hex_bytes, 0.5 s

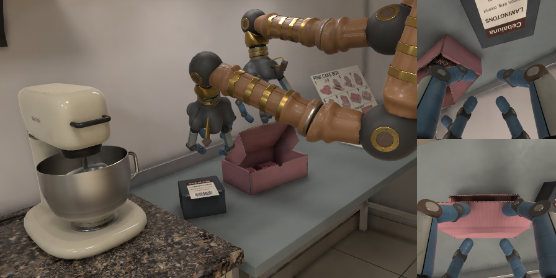R 161 264 1145, 7 99 -12, -96 10 26, 84, tips 0 -52 179, 52 0 179, 0 52 179, -51 0 179. L -13 309 1053, 0 80 59, -79 36 -50, 59, tips 0 39 179, 40 0 179, 0 -40 179, -39 0 178. Base. Camera 1351, -2 27 96, 100 8 0

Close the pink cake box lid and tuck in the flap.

7FD80380180080080092880080080080080080080080080080080080059D79BA728E39C9AF2A618008278008258008008007DB8007C9800801800800800
